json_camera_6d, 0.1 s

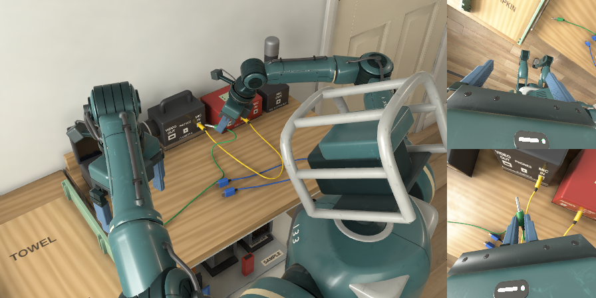R -5 -65 1391, -39 59 71, 33 -63 70, 13. L -151 93 845, 1 75 66, 60 -54 59, 110. Base. Camera 988, -1 -75 -66
{"right": {"position": [-0.005, -0.065, 1.391], "rotation": [-0.861, -0.506, -0.046, 0.331, -0.629, 0.704], "gripper": 0.013}, "left": {"position": [-0.151, 0.093, 0.845], "rotation": [-0.801, -0.389, 0.456, 0.599, -0.538, 0.593], "gripper": 0.110}, "base": [0.000, 0.000, 0.000]}

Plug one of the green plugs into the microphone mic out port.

{"right": {"position": [0.033, -0.085, 1.415], "rotation": [-0.815, -0.579, 0.035, 0.451, -0.596, 0.664], "gripper": 0.000}, "left": {"position": [-0.151, 0.093, 0.846], "rotation": [-0.801, -0.389, 0.455, 0.599, -0.538, 0.594], "gripper": 0.110}, "base": [0.000, 0.000, 0.000]}
